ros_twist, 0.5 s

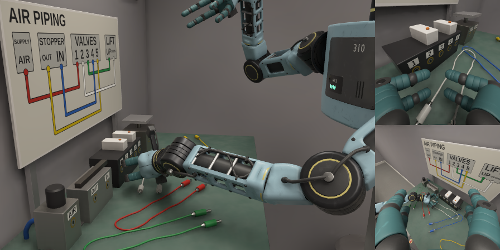R 411 -277 444, 75 45 -48, 47 -88 -8, 112, tips 19 -66 131, 19 66 131, -19 66 131, -19 -66 131. L 594 -150 45, 42 -81 -41, -89 -46 0, 22, tips 19 19 109, 19 -19 109, -19 -19 109, -19 19 109. Base. Camera 561 695 380, -11 -96 -25, -99 11 0

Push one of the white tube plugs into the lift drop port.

right_twist: {linear: {x: 0.000, y: 0.000, z: 0.000}, angular: {x: 0.00, y: 0.00, z: 0.00}}
right_gripper: {position: 0.112}
right_thumb: {thumb_x: 0.000, thumb_y: 0.000, thumb_z: 0.000}
right_index: {index_x: 0.000, index_y: 0.000, index_z: 0.000}
right_middle: {middle_x: 0.000, middle_y: 0.000, middle_z: 0.000}
right_ring: {ring_x: 0.000, ring_y: 0.000, ring_z: 0.000}
left_twist: {linear: {x: 0.009, y: -0.002, z: -0.054}, angular: {x: 0.00, y: 0.00, z: -0.02}}
left_gripper: {position: 0.021}
left_thumb: {thumb_x: 0.000, thumb_y: 0.000, thumb_z: 0.000}
left_index: {index_x: 0.000, index_y: 0.000, index_z: 0.000}
left_middle: {middle_x: 0.000, middle_y: 0.000, middle_z: 0.000}
left_ring: {ring_x: 0.000, ring_y: 0.000, ring_z: 0.000}
cmd_vel: {linear: {x: 0.000, y: 0.000}, angular: {z: 0.000}}
